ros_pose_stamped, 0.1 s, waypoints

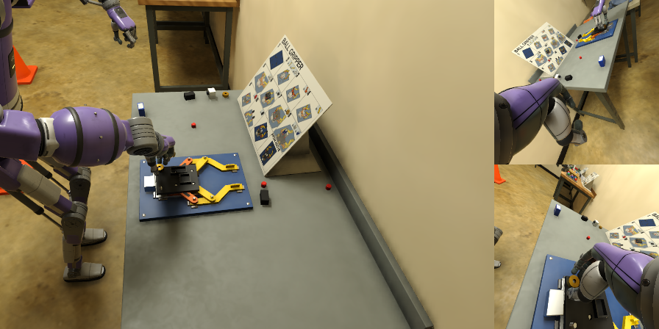R 424 -302 898, 0 -1 -100, 41 91 -1, 29, tips 15 25 124, 24 69 126, 6 69 125, -10 40 66. L 326 311 957, -1 0 -100, -70 72 1, 17, tips 17 -25 107, 17 -69 108, 6 -44 74, -10 -40 66. Base. Camera 454 -982 1575, 23 68 -70, 97 -22 10
right_pose: {position: {x: 0.4236, y: -0.3023, z: 0.8978}, orientation: {x: 0.209, y: 0.978, z: -0.004, w: 0.001}}
right_gripper: {position: 0.0289}
right_thumb: {thumb_x: 0.0147, thumb_y: 0.0249, thumb_z: 0.1243}
right_index: {index_x: 0.0235, index_y: 0.0685, index_z: 0.1257}
right_middle: {middle_x: 0.0064, middle_y: 0.0690, middle_z: 0.1253}
right_ring: {ring_x: -0.0097, ring_y: 0.0402, ring_z: 0.0658}
left_pose: {position: {x: 0.3262, y: 0.3106, z: 0.9572}, orientation: {x: 0.377, y: -0.926, z: 0.000, w: 0.006}}
left_gripper: {position: 0.0166}
left_thumb: {thumb_x: 0.0174, thumb_y: -0.0247, thumb_z: 0.1065}
left_index: {index_x: 0.0169, index_y: -0.0691, index_z: 0.1078}
left_middle: {middle_x: 0.0064, middle_y: -0.0436, middle_z: 0.0745}
left_ring: {ring_x: -0.0100, ring_y: -0.0404, ring_z: 0.0659}
base: {forward: 0.0000, left: 0.0000, turn_left: 0.000}

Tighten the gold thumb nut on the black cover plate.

right_pose: {position: {x: 0.4232, y: -0.3024, z: 0.8976}, orientation: {x: -0.112, y: 0.994, z: -0.001, w: 0.001}}
right_gripper: {position: 0.0292}
right_thumb: {thumb_x: 0.0148, thumb_y: 0.0249, thumb_z: 0.1243}
right_index: {index_x: 0.0236, index_y: 0.0687, index_z: 0.1257}
right_middle: {middle_x: 0.0055, middle_y: 0.0680, middle_z: 0.1253}
right_ring: {ring_x: -0.0098, ring_y: 0.0404, ring_z: 0.0655}
left_pose: {position: {x: 0.3272, y: 0.3105, z: 0.9570}, orientation: {x: 0.375, y: -0.927, z: 0.000, w: 0.007}}
left_gripper: {position: 0.0174}
left_thumb: {thumb_x: 0.0176, thumb_y: -0.0242, thumb_z: 0.1065}
left_index: {index_x: 0.0175, index_y: -0.0700, index_z: 0.1077}
left_middle: {middle_x: 0.0063, middle_y: -0.0439, middle_z: 0.0745}
left_ring: {ring_x: -0.0100, ring_y: -0.0407, ring_z: 0.0654}
base: {forward: 0.0005, left: 0.0007, turn_left: 0.000}
